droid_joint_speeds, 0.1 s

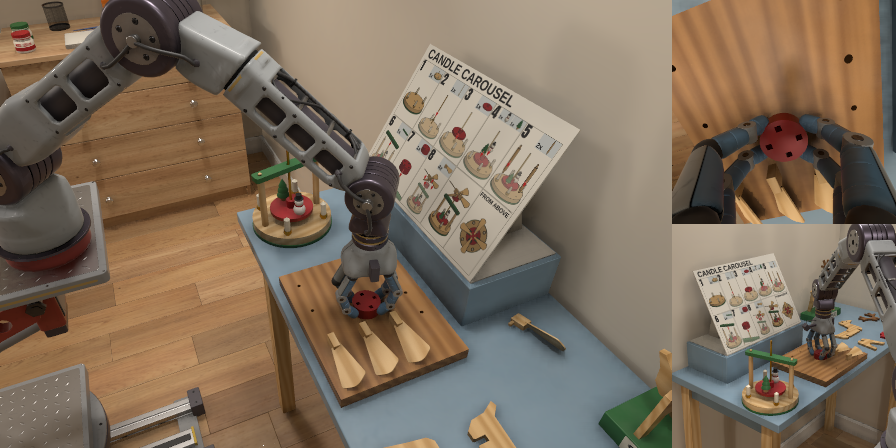R joints 37 48 83 0 49 -21, 816 -387 41, 0 0 -100, 96 -27 0, 32, tips 19 -23 145, 18 25 146, -18 22 145, -18 -25 146. Torso joints 380. Base. Camera 508 -951 727, 32 72 -62, 91 -41 0

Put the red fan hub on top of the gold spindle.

[0.00, -0.01, 0.00, 0.00, 0.02, 0.00, 0.87, 0.000, 0.000, 0.000, 0.000, 0.000, 0.000, 0.000, 0.000, 0.000, 0.000, 0.000, 0.000, 0.000, 0.000, 0.000, 0.00]
